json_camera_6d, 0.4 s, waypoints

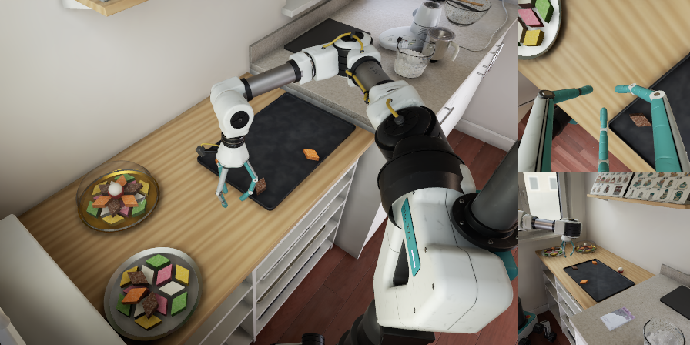R -81 72 1049, -8 74 67, 45 -57 69, 50, tips 0 -31 200, 27 16 200, -27 16 199. Base. Camera 915, 0 -67 -74
{"arm": {"position": [-0.081, 0.072, 1.049], "rotation": [-0.889, -0.353, 0.291, 0.450, -0.570, 0.687], "gripper": 0.050, "thumb": [0.000, -0.031, 0.200], "index": [0.027, 0.016, 0.200], "middle": [-0.027, 0.016, 0.199]}, "base": [0.000, 0.000, 0.000]}

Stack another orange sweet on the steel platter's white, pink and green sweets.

{"arm": {"position": [0.052, -0.025, 1.135], "rotation": [-0.859, -0.388, 0.335, 0.511, -0.599, 0.616], "gripper": 0.050, "thumb": [0.000, -0.031, 0.200], "index": [0.028, 0.016, 0.200], "middle": [-0.027, 0.016, 0.199]}, "base": [0.000, 0.000, 0.000]}
